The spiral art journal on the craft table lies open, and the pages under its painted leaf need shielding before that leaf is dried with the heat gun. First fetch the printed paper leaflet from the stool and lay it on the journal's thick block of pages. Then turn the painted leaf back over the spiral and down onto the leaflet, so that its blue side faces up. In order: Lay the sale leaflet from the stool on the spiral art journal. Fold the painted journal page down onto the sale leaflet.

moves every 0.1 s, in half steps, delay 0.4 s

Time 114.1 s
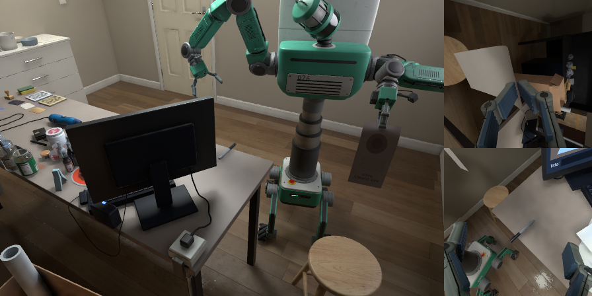C534 R480629562538563432409540486116e515536574 L632623462470557424479418447002e732603501

hold
hold
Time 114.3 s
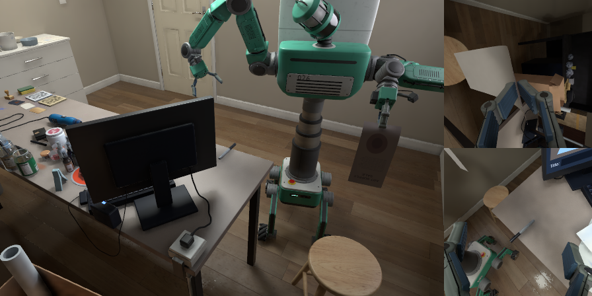C534 R480629562538563432409540486116e515536574 L632623462470557424479418447002e732603501

hold
B500499500
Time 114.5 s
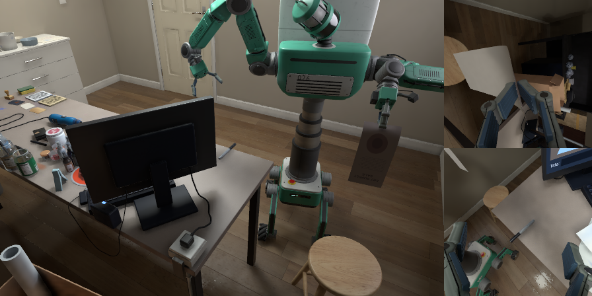C534 R480629562538563432409540486116e515536574 L632623462470557424479418447002e732603501

B499496499
B498490497
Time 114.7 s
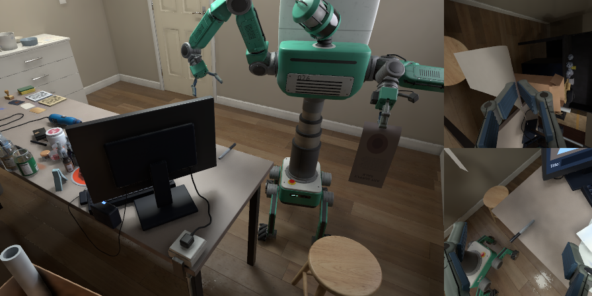C534 R480629562538563432409540486116e515536574 L632623462470557424479418447002e732603501

B497485496
B496479495
B495475493
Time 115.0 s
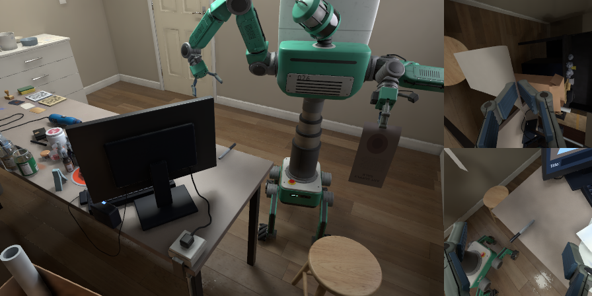C534 R480629562538563432409540486116e515536574 L632623462470557424479418447002e732603501

B494470491
B493466490
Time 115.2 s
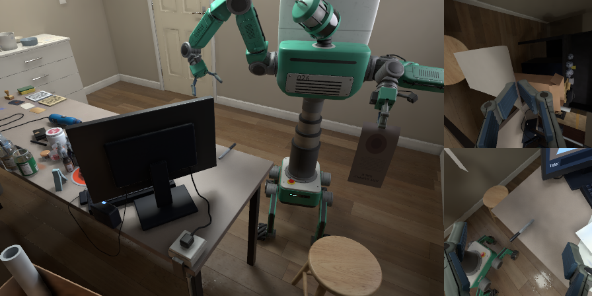C534 R479628563538563432409540487116e513536575 L631624463470557424479418447002e730603501

B492461489
B491457488
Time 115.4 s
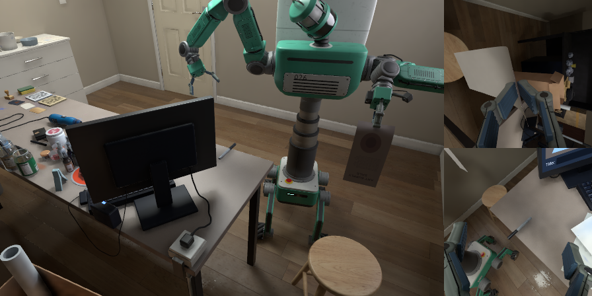C534 R475628566537563432409540487116e509536578 L626624464469557424478418447002e725603502

B490453487
B489449486
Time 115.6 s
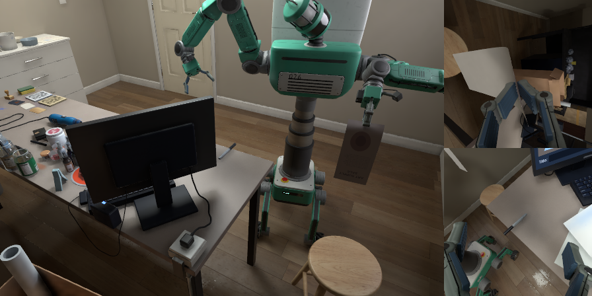C534 R468629570536563431409540488116e502536582 L618624467468557425477418447002e718603503

B489445485
B488441484
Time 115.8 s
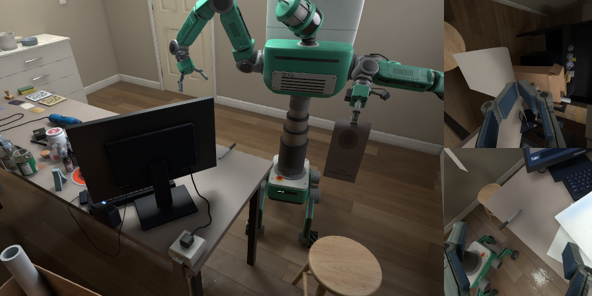C534 R460628576535563430409540490116e494536587 L608624470467557425477418448002e709603505

B487438483
B486436482
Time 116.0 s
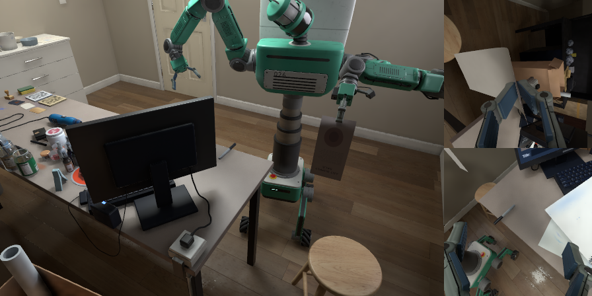C534 R451628583534563430409540492116e485536594 L597624475466557426476418448002e698603507

B486434481
B485432481
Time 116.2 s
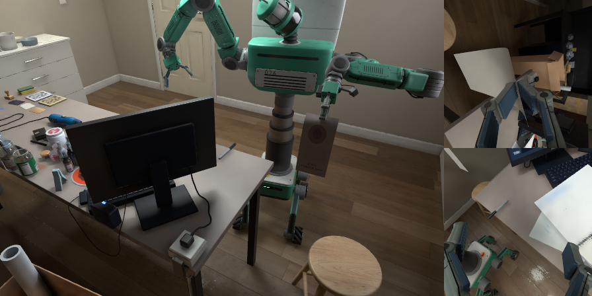C534 R440628592532563429409540494116e474536601 L583624480464557426474418449002e685603511

B485429480
B484427480
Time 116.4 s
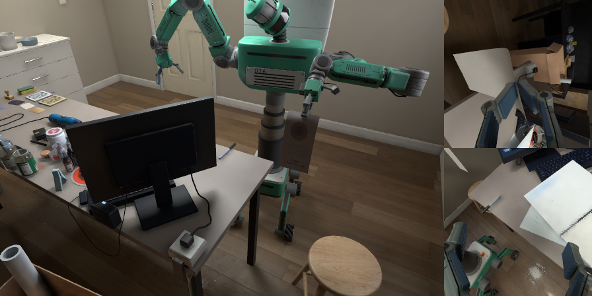C534 R427629602530563428408540496116e462536610 L568624487462557427473418449002e671603514

B484427480
B484427479
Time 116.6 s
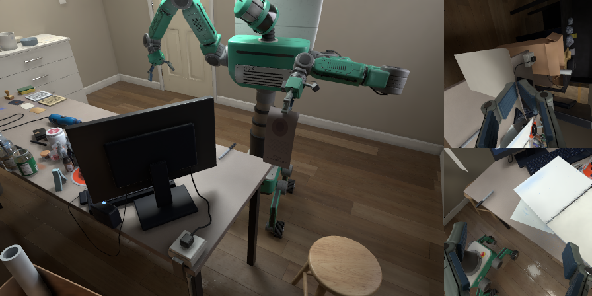C534 R414629613528563427408540499116e450536621 L551623494460557428472418450002e655603519

B484426479
B484425479
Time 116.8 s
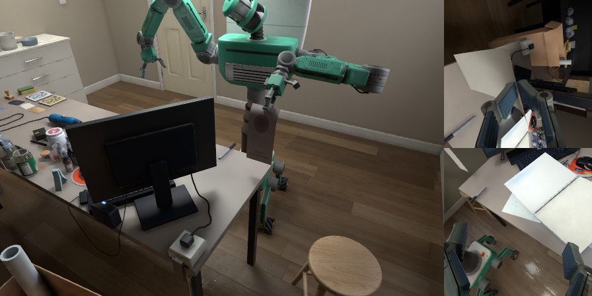C534 R401628626526563427408540501116e437536632 L535624503458557430470418451002e639603525

B484426479
B484426479
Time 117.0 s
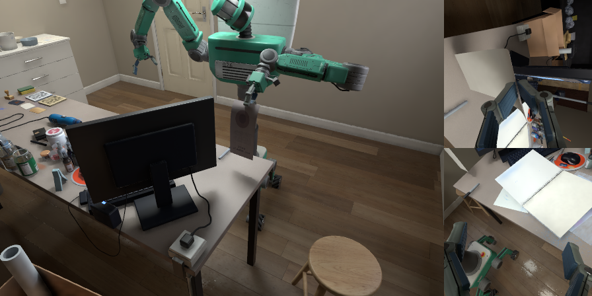C534 R387629639524563426408540504116e423536644 L517624512456557431469418452002e622603531

B485428480
B485429480
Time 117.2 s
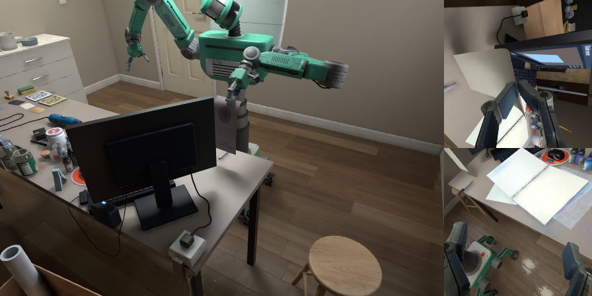C534 R374629653522563425409540507116e410536657 L500624522454557432467418453002e605603537

B485431481
B485432481
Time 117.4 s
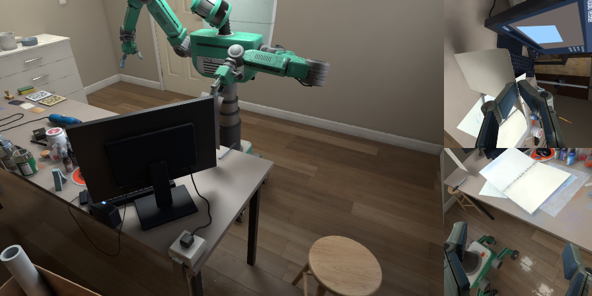C534 R361629668519563424409540510116e397536671 L482624533452557434466418454002e589603545

B486435482
B487438483
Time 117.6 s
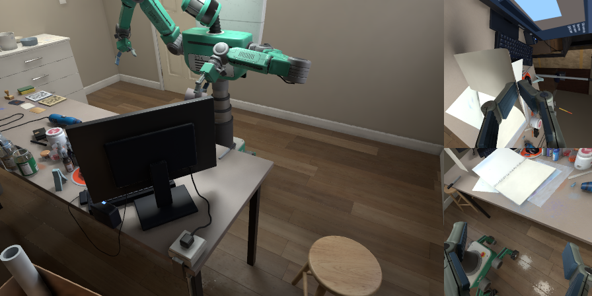C534 R348629682517563424409540512116e385536684 L466623544450557435464418455002e572603552

B488441484
B488444484
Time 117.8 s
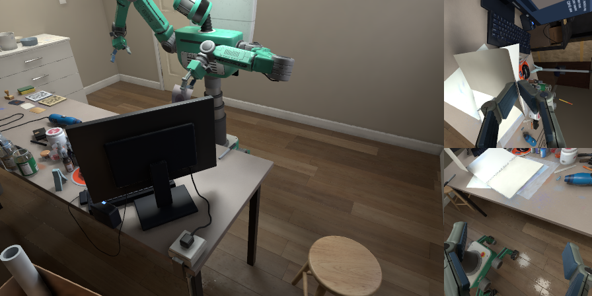C534 R337629696515563423410540515116e374536697 L450624554448558437463418456002e557603560

B489448485
B490452486
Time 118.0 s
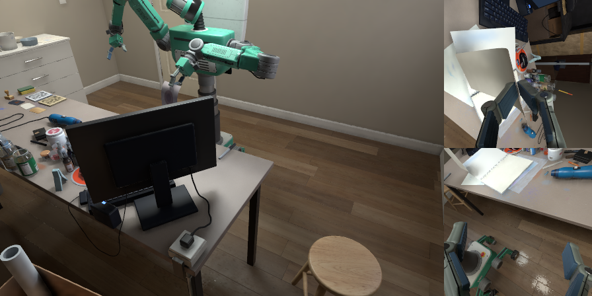C534 R326629710513562423410540518116e363536710 L436623565446557438462418457002e543603568

B491456488
B491460489
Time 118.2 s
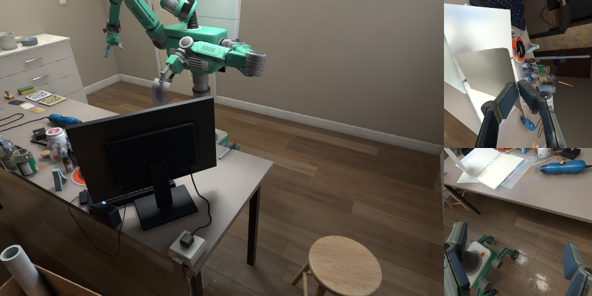C534 R317629723511562423411540520116e354536721 L423623575445557439461418458002e530603575

B492464490
B494468491
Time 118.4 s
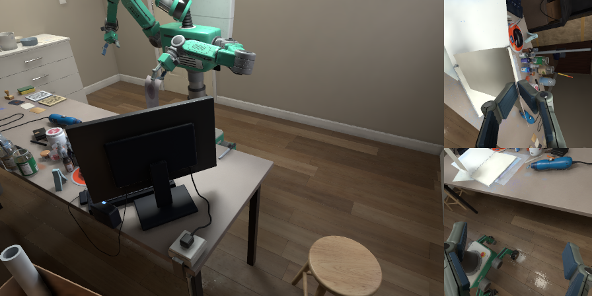C534 R309629735509562422411540522116e347536732 L412623585444557441460418459002e519604582

B495473492
B496479494
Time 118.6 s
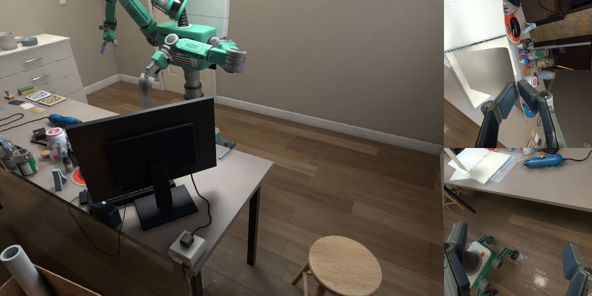C534 R303629744508562422411540523116e340536741 L403623592442557442459418460002e510604588

B497484496
B498488497
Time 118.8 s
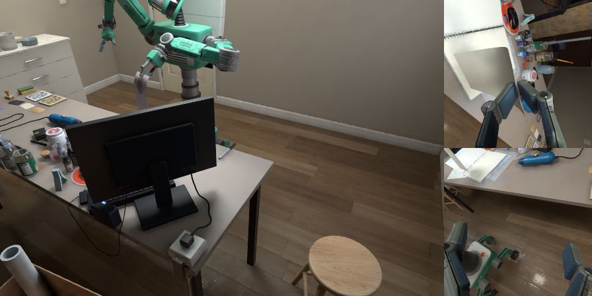C534 R298629753507562422412540525116e335536749 L395623599442557443458418460002e503604593

B498494498
hold
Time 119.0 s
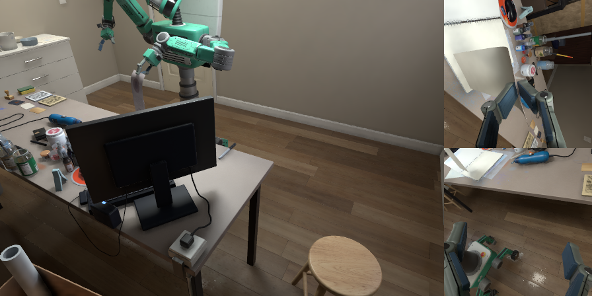C534 R294629759506562422412540526116e331536755 L389623604441557443458418461002e497604597

hold
hold
